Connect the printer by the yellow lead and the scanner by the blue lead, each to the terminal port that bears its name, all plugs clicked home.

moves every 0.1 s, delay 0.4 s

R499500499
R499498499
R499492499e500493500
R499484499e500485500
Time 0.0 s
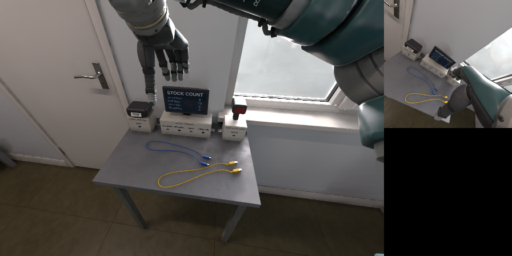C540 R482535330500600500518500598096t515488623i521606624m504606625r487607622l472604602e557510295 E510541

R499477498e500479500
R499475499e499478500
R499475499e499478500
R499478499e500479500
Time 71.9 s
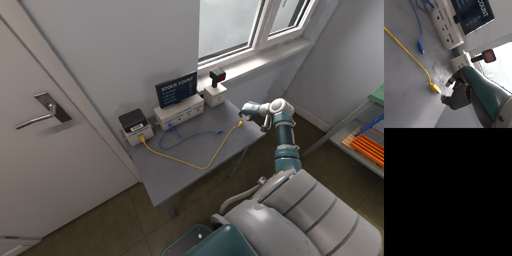C552 R570655390509592537415488551012t515528624i516566626m507543574r490540566l478539560e573622283 E467552

R499507497508500495500
R499503498505500497500
hold
Rt501499500
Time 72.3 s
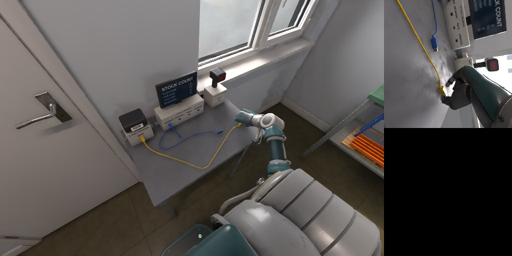C552 R567662389520581555413489548012t515528624i516566626m507543574r490540566l478539560e568628273 E467552

Rt501503500i500497500
Rt501505500i500494500
hold
Rt501505500i500494500
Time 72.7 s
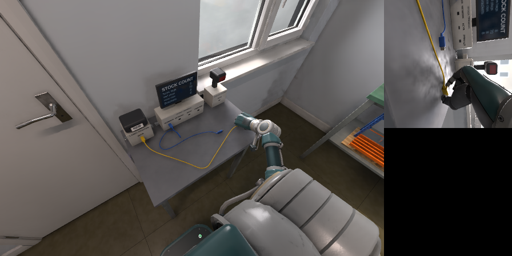C552 R567663389524576561412490547012t514528624i516566626m507543574r490540566l478539560e566629270 E467552

Rt501504500i500494500
Rt502504500i501494500
Rt502505499i501493498r500500499
Rt503515494i503484493m500500497r500500497l501500497
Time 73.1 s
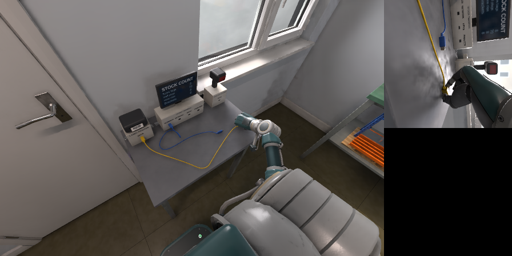C552 R567664389524576561412490547005t514532624i516561626m507543574r490540566l478539560e566629270 E467552

Rt504525490i505476488
Rt503520492i503482492m500500497r500500497
Rt503513496i502490496m500500497r500500497l501500497
Rm500500497r500500497
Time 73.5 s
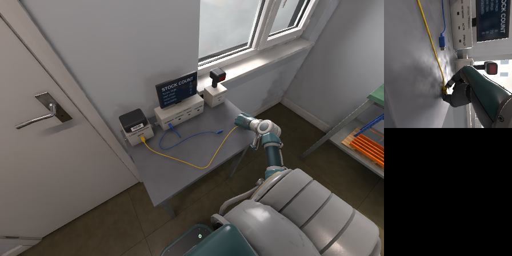C552 R567664389523576561412490547002t514533625i516557626m507543574r490540566l478539560e566629270 E467552

Ri502489496m500500497r500500497l500500498
Rm500500497r500500497l500500498
hold
Rm500500497r500501497l500501498
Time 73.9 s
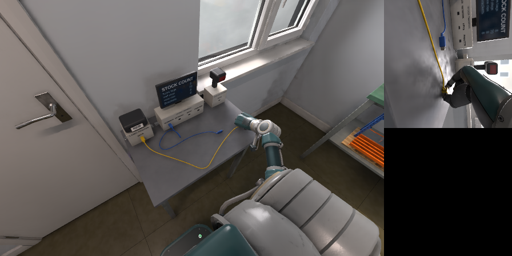C552 R567664389523576561412490547001t514534624i516557625m507544570r490540562l479539556e566629270 E467552

R499495500500499499500
R498490500500498497500m500500497l500501498
R495484499500496493500
R491481497500493488500m500501498r499501499l500501499
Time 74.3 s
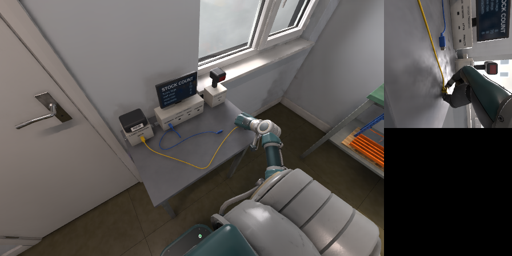C552 R567664389523576561412490547001t514534624i516557625m507544567r490540559l479539553e566629270 E467552

R487480497501491484500e507496502
R485483497501490483500
R482487498500490483500r500502499
R481490499500490483500
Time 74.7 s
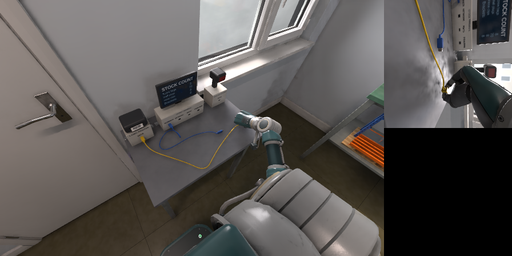C552 R566659389526574562410496543002t514534624i516557625m507544564r490541557l478541551e568628270 E467552

R479493499501490483500
R477494498501490483500
R477494497500490483500
R477495497500490484500e499498509
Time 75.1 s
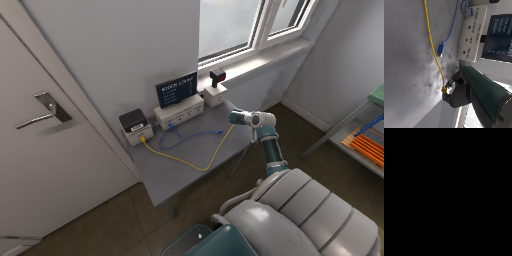C552 R560652388535566567406520529002t514534624i516557625m507545563r490543556l478541551e571627271 E467552

R477497499501490484500
R476497500501490483500
R475498501501490483500
R474500501500490483500
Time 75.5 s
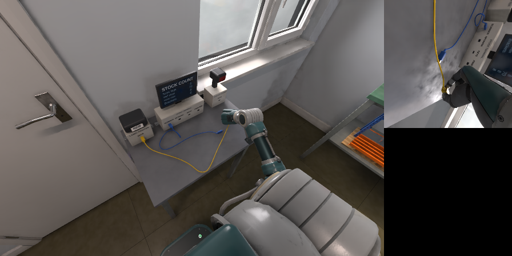C552 R551650388540556573411543516002t514534624i516557625m507545563r490543556l478541551e573625274 E467552

R474501501500490483500t502514495i502487495
R476502501501490483500
R477503502501490484500t503517494i503484494
R478504504501490484500t502514496i502487495e489500515
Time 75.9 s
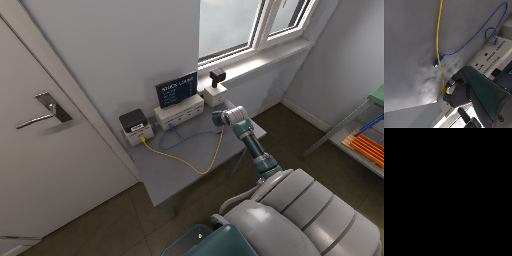C552 R540649389541545580423563504002t514534624i516557625m507545563r490543556l478541551e571625279 E467552

R478505505500490483500t502516495i502484494
R477505505500490483500t502514496i501486495
R478505506501490483500i502487495
R480505507501490483500t503516494i503484493
